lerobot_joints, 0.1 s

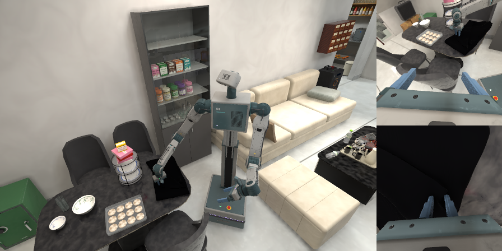R joints 3 35 74 28 -85 -53, 437 -561 793, -10 -10 -99, 71 -71 0, 26. L joints 35 -5 78 54 -102 -90, 665 27 1099, 0 -83 -56, -94 19 -29, 110. Torso joints 915. Camera 1448 114 2162, -79 -28 -55, -28 96 -8
{"right_j1.pos": 3.2, "right_j2.pos": 34.5, "right_j3.pos": 74.2, "right_j4.pos": 28.4, "right_j5.pos": -84.8, "right_j6.pos": -53.2, "right_grip.pos": 23, "left_j1.pos": 35.3, "left_j2.pos": -4.5, "left_j3.pos": 78.2, "left_j4.pos": 53.6, "left_j5.pos": -101.8, "left_j6.pos": -90.0, "left_grip.pos": 100, "t1.pos": 915.4}

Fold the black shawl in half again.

{"right_j1.pos": 2.7, "right_j2.pos": 34.4, "right_j3.pos": 74.9, "right_j4.pos": 28.4, "right_j5.pos": -84.9, "right_j6.pos": -52.8, "right_grip.pos": 14, "left_j1.pos": 35.3, "left_j2.pos": -4.5, "left_j3.pos": 78.2, "left_j4.pos": 53.6, "left_j5.pos": -101.8, "left_j6.pos": -90.0, "left_grip.pos": 100, "t1.pos": 915.4}
